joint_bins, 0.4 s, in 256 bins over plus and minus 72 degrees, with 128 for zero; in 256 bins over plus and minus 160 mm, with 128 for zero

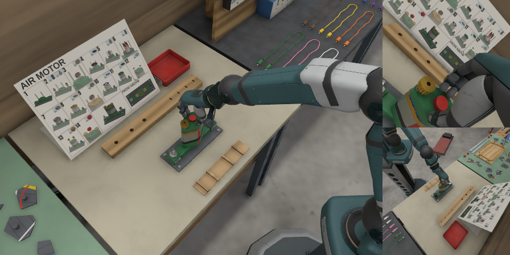R joints 42 20 110 11 0, 492 -371 156, 3 -3 -100, 74 -67 4, 36, tips 15 21 124, 21 72 125, 4 72 125. Torso joints 630. Base. Camera 514 238 964, -2 -58 -82, -100 3 0

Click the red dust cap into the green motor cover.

128 125 126 135 129 96 128 128 128 128 128 128 128 128 128 128 128 128 128
